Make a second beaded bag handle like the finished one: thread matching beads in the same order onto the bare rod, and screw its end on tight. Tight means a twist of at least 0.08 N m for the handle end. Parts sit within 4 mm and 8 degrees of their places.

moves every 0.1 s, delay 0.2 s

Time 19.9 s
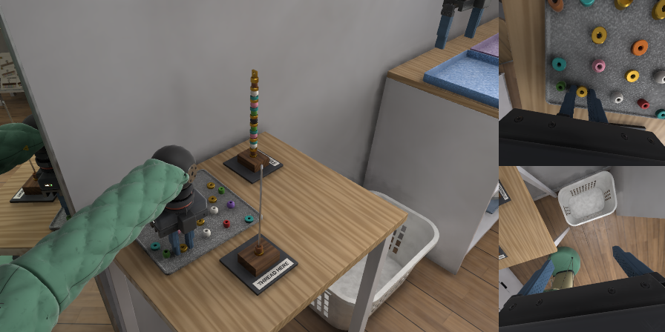C536 R620592496501600499582500558110e736543442 L464678414500600500580500560021e425608294

L500499499
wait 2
L500494499
L500487499
L502478498
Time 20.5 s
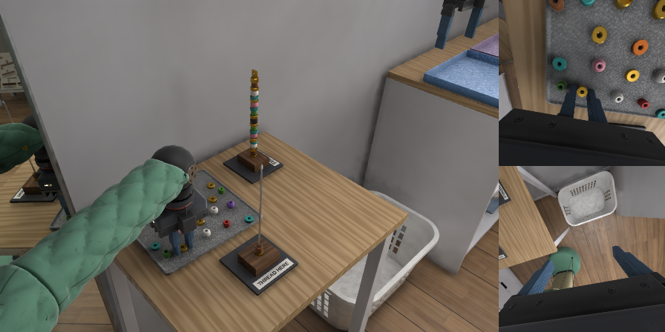C536 R620592496501600499582500558110e736543442 L464677414500600499580501559020e425608295

L504470498500501500500
L506462498500502500500e501485503
L509457497500503500500
L511453497500503500500
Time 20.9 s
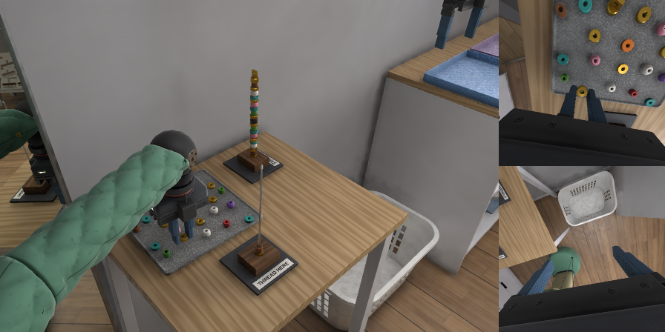C536 R620592496501600499582500558110e736543442 L466663414500600500582501558020e425604294

L512454497500503500500
L514455496500503500500e503482507
L516457496500503500500e503481507
L518456495500504500500e504482508
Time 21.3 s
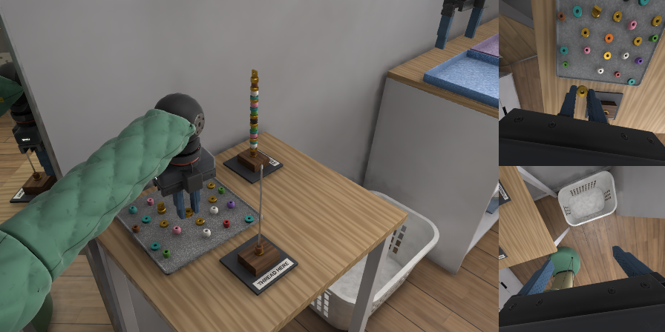C536 R620592496501600499582500558110e736543442 L471646413499600500584501555020e426596294

L520457495500504500500e504483509
L522460494500503500500e504483510
L524461494500503500500e504483511
L526463494500503500500e505483512
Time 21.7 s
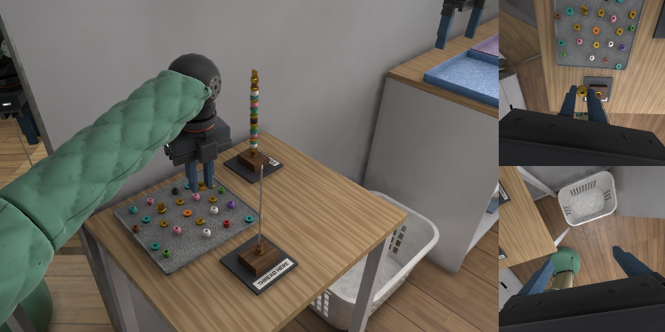C536 R620592496501600499582500558110e736543442 L481626411499600500587501550020e428587296

L529464493499503500500e505482513
L531466492500503499500e505483514
L533471491500504499500e505484514
L532483492500504500500e505489514
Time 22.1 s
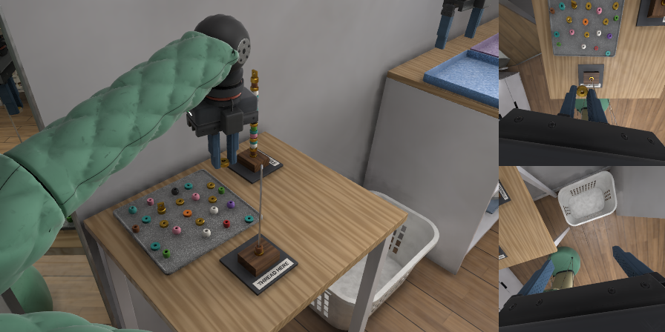C536 R620592496501600499582500558110e736543442 L492613408499600500589501546020e430579300

L528494493500503500500e504494514
L520504495
L511510496500501499500
L504511497
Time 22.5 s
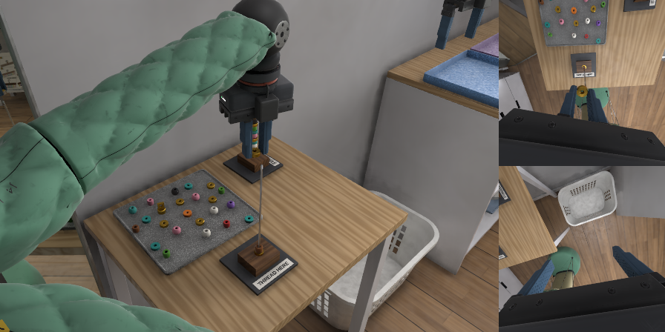C536 R620592496500600499582500558110e736543442 L504609406499600500591501542020e432575304

L501506498
hold
hold
hold
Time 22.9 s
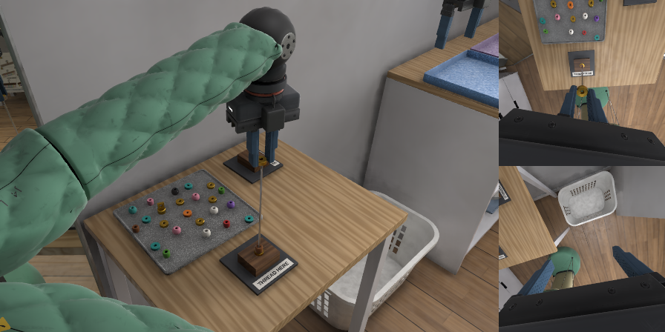C536 R620592496501600499582500558110e736543442 L505613406499600500591501541020e431577305

hold
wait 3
L499500498
hold
hold
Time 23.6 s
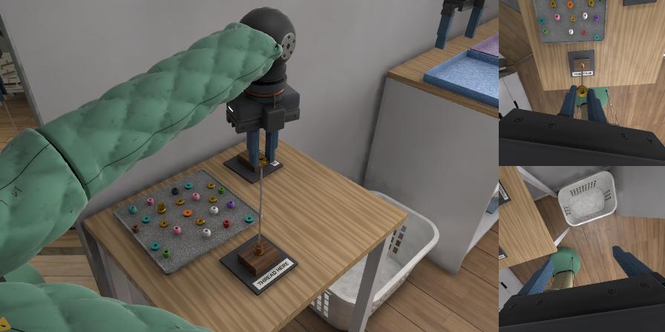C536 R620592496501600499582500558110e736543442 L505613406500600500591501541020e431577305

hold
L501499498
hold
L501500498
L500501499
L500502499
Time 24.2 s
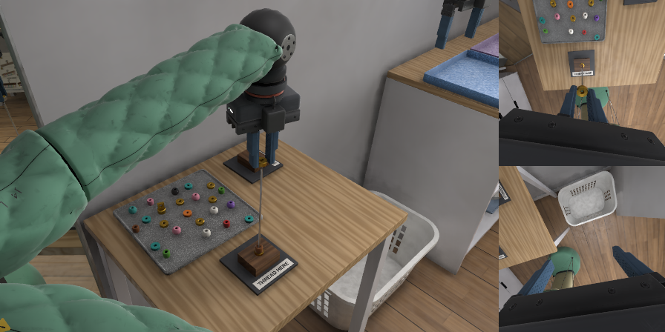C536 R620592496501600499582500558110e736543442 L505613405500600500591501541020e431577305

L500502498
L500502498
L500503499
L500503499
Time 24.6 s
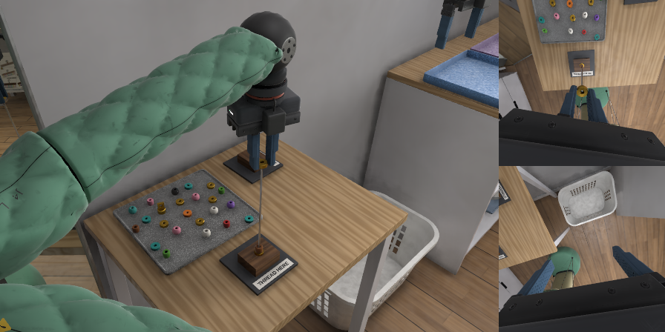C536 R620592496501600499582500558110e736543442 L506615405500600500591500541020e431578305

L500503498
L500503498
L500503498
hold
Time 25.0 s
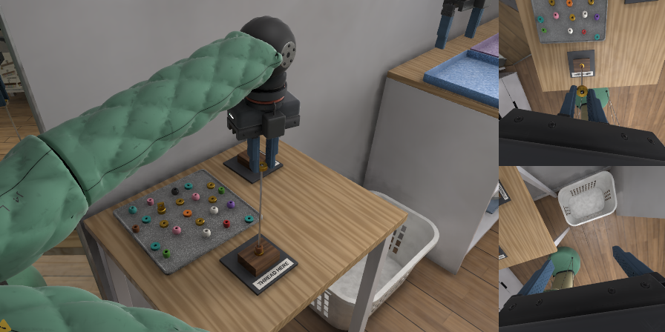C536 R620592496501600499582500558110e736543442 L506616405500600500591500541020e431579305

hold
hold
L500499499500500500509
hold
hold
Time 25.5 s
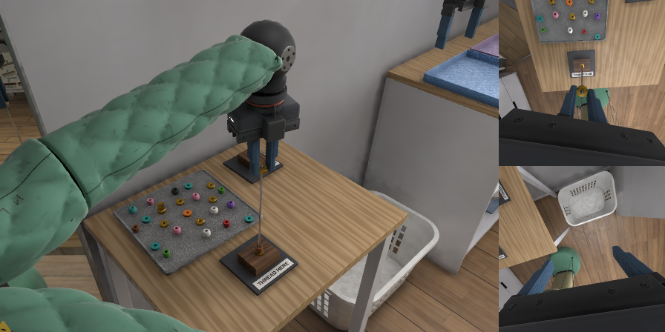C536 R620592496501600499582500558110e736543442 L506617405500600500591500541020e431579305

hold
hold
hold
L499493499
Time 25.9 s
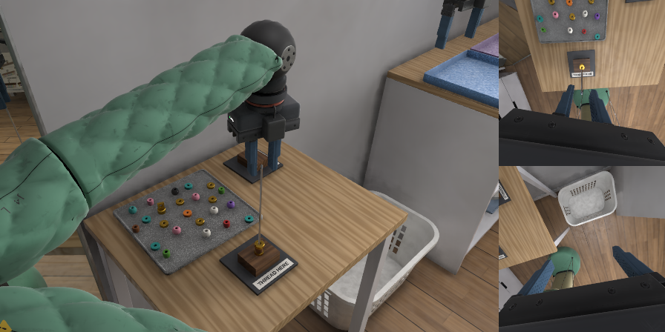C536 R620592496501600499582500558110e736543442 L506617405500600500591501541029e431579305

L497487500
L491482504
L484482510500501500500e502495504
L474493516500503500500e500501505
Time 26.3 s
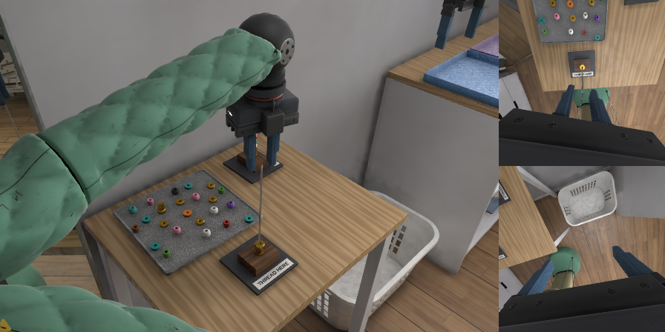C536 R620592496501600499582500558110e736543442 L504613407499600500591501541029e431578305

L467507519500504500500e498511505
L466521519500503500500
L470529517501503501503
L475534515501504501500
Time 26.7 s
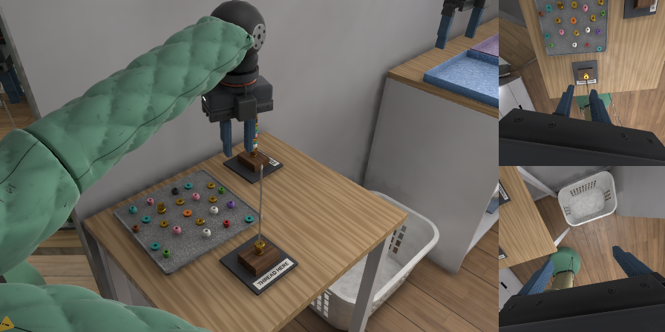C536 R620592496501600499582500558110e736543442 L491615415500600499593500537029e431581306

L480537512500504500500
L483540510500503500497e496520505
L485542508501503501500e496519504
L488543506501504501500e496521504
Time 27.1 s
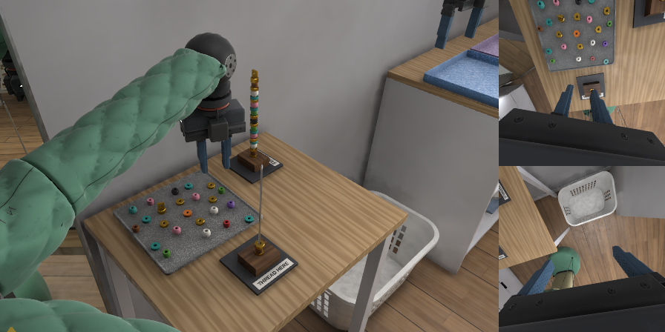C536 R620592496500600499582500558110e736543442 L482632421500600499595501532029e429589307

L491544504501504500500e497522505
L493546503500504500500e497523505
L495543502500503500500e498521506
L497538501501503500500e499519506
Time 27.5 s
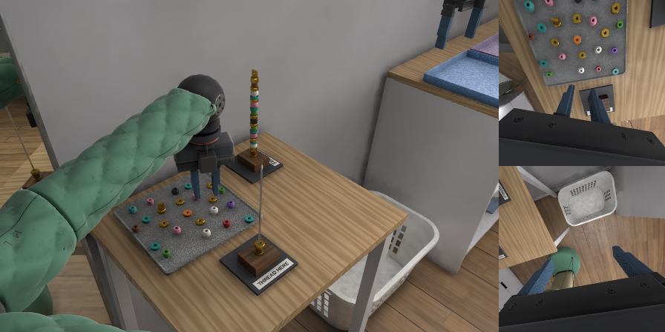C536 R620592496501600499582500558110e736543442 L478651424499600499596501527028e427598308

L498532501501504500500e499517505
L498523500501504500500e499513504
L499519499500503500500
L500512499
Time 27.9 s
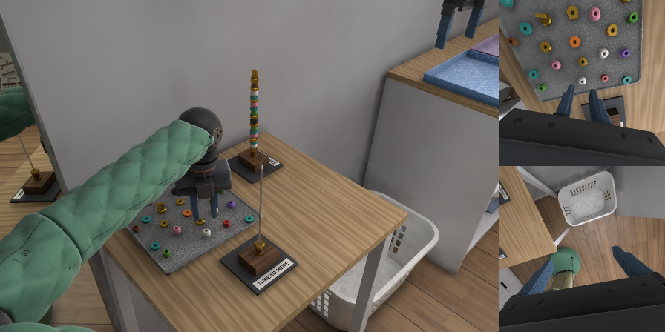C536 R620592496500600499582500558110e736543442 L477666425499600500598501521028e427604308

L500507499
hold
L500499498
hold
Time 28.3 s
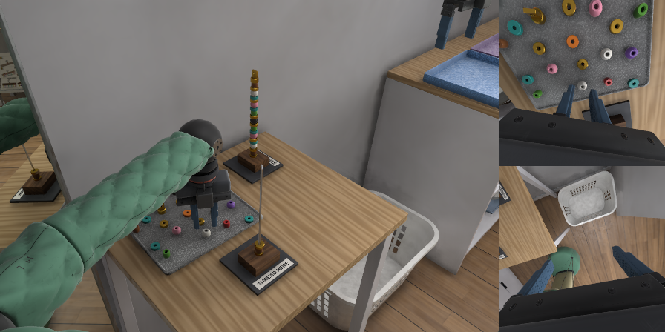C536 R620592496501600499582500558110e736543442 L476670425499600500598501520028e426606309

hold
hold
L500504499
L501509499
L501513499
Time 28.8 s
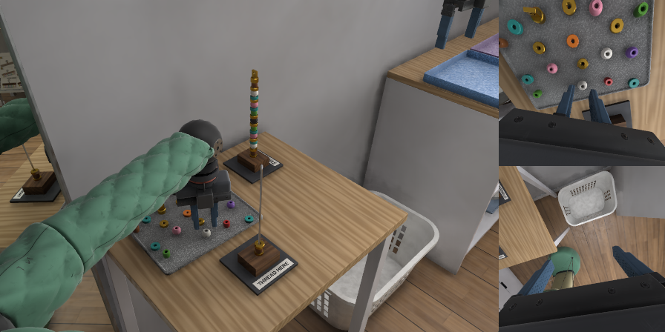C536 R620592496501600499582500558110e736543442 L477670425499600500598501520028e426606309

L501514499
L500511499
L500505499
L500501499
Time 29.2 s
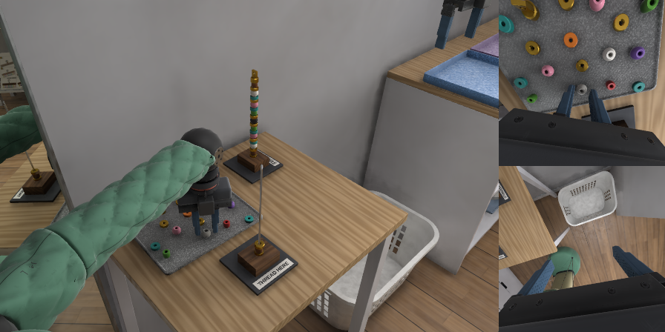C536 R620592496501600499582500558110e736543442 L477677425499600500598501520028e426609309

hold
L500499499500500500497
hold
hold
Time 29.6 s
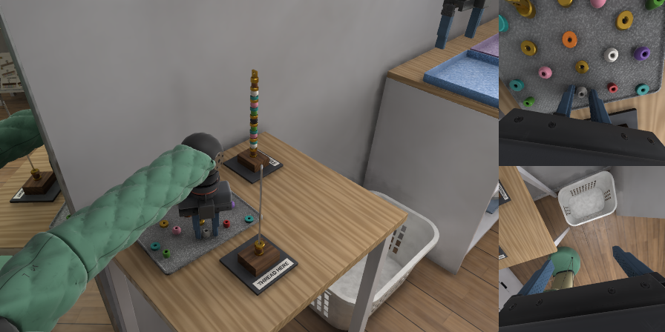C536 R620592496500600499582500558110e736543442 L477678425499600500598501520028e426610309

L500499499500500500497
hold
L500498498501500500497
hold
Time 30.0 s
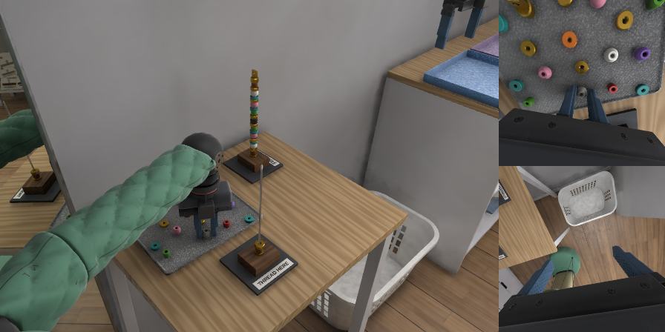C536 R620592496501600499582500558110e736543442 L477678425499600499598501520022e426610309

L500499499500500500497
hold
L500499499
hold
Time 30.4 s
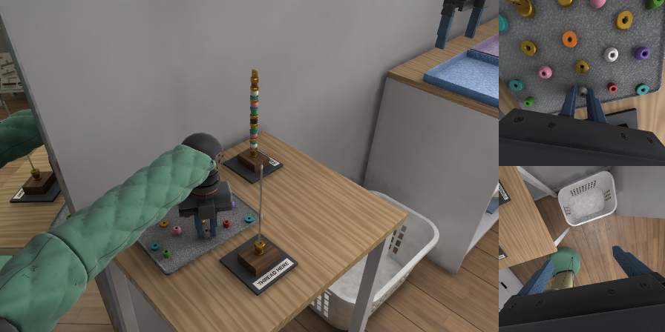C536 R620592496501600499582500558110e736543442 L477678425499600500598501520019e426610309

hold
L500493499
L500487499
L500478499e501490502
L501470498e501486501
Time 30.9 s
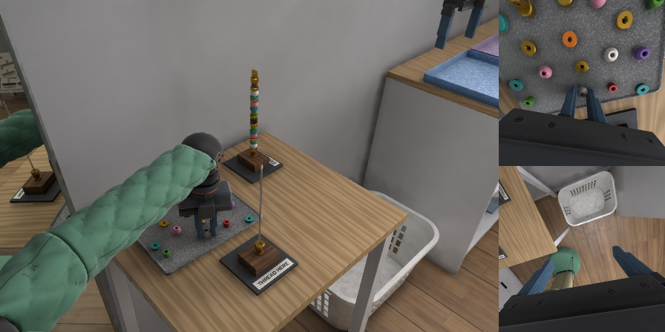C536 R620592496501600499582500558110e736543442 L477676425499600500598501520019e426609309

L502461498500498500500e502485503
L502456498500497500500e502483503
L503454497500496500500e502482502
L504453497500496500500e503482503
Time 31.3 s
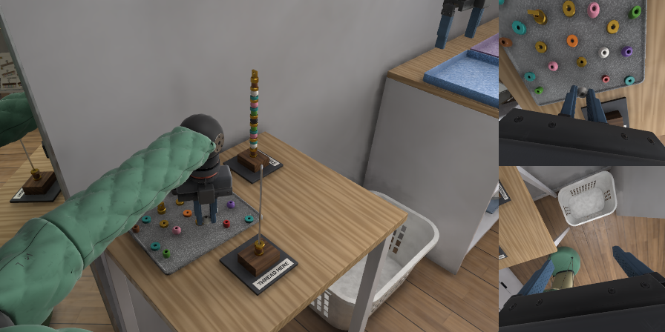C536 R620592496501600499582500558110e736543442 L478660425499600500597501522019e427601308

L505454495500497500500e503483503
L506454494500497500500e503483502
L509454492500496500500e504481502
L511455491500496500500e504482503
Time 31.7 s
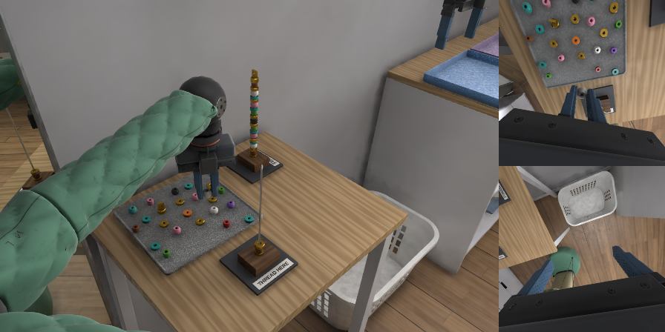C536 R620592496501600499582500558110e736543442 L479642423499600500596501527019e428593307

L514455490500497500500e504482503
L516458487500497499500e504482502
L519462485500496499500e505483501
L522465483500496500500
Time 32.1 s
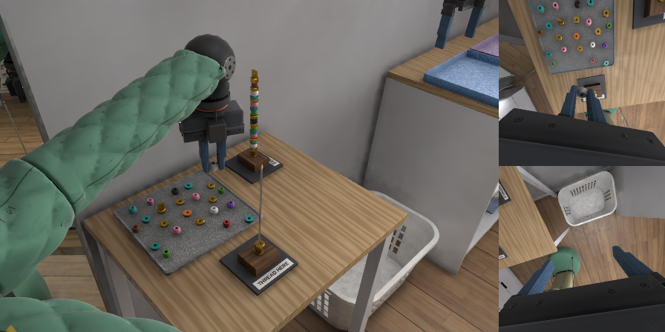C536 R620592496501600499582500558110e736543442 L485623420499600500595501532019e430584306

L527470480499496500500
L530475479499497500500
L529487480500497500500
L525498482500497500500
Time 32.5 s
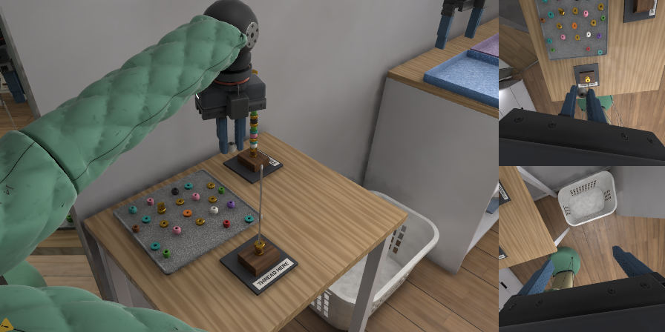C536 R620592496501600499582500558110e736543442 L495609412499600500593501538019e432577305

L517507486500497499500e500499500
L510511491
L505509495
L502506497
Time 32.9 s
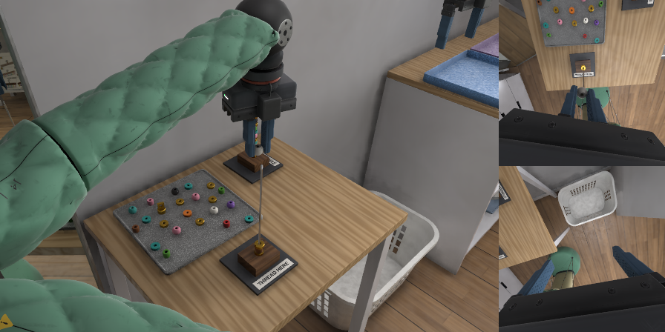C536 R620592496501600499582500558110e736543442 L505610406499600500591501541019e432575304

hold
L500500499
hold
hold
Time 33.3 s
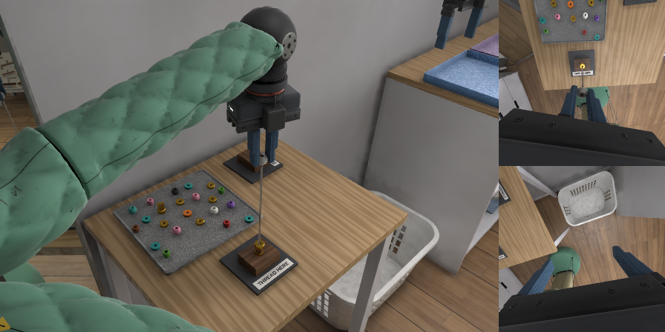C536 R620592496501600499582500558110e736543442 L505612405499600500591501541019e432576304

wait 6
L500499499
L500500499
L500501499
L500502499
L500502499
L500503498
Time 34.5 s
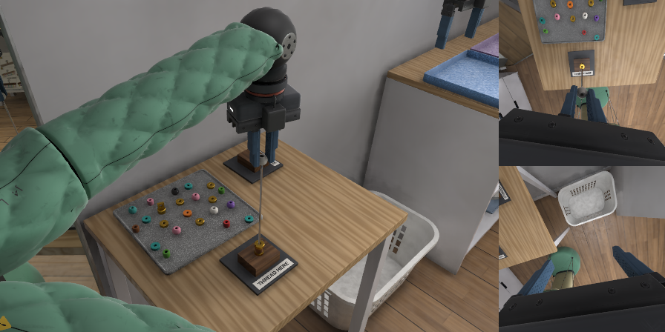C536 R620592496501600499582500558110e736543442 L506613406499600500591501541019e432577305

L500503498
L500503499
L500502499
L500502498
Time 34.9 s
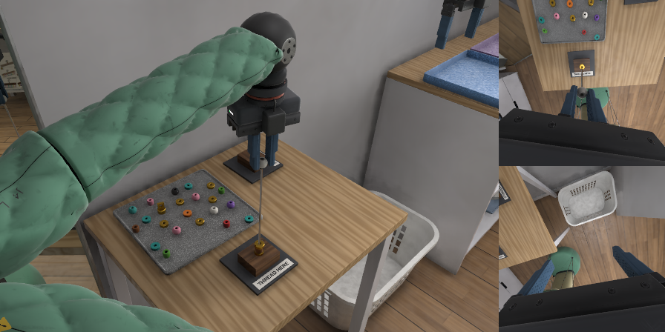C536 R620592496501600499582500558110e736543442 L506615406499600500591501541019e431577305

L500503498
L500503498
L500503499
L500502499
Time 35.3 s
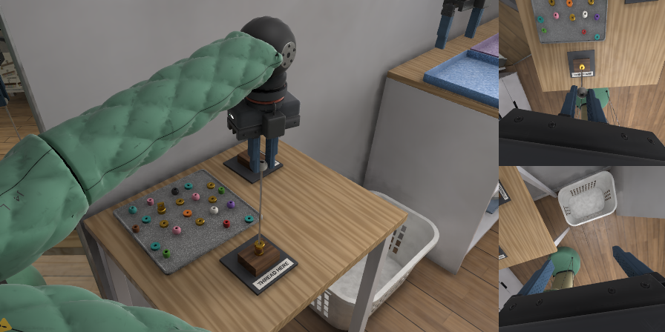C536 R620592496501600499582500558110e736543442 L506616406499600500591501541019e431578305

L500502498
L499502498
hold
L500500499
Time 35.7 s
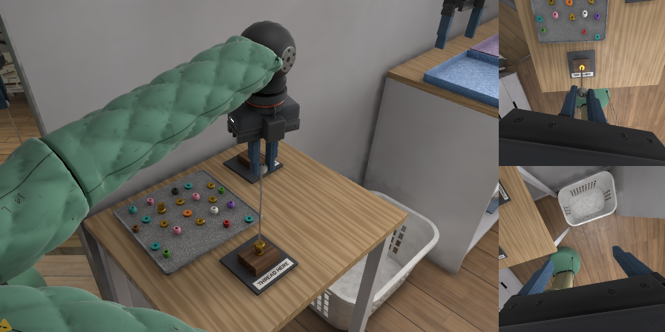C536 R620592496501600499582500558110e736543442 L506618406499600500591501541019e431579305

hold
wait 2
L500499498500500500509
hold
hold
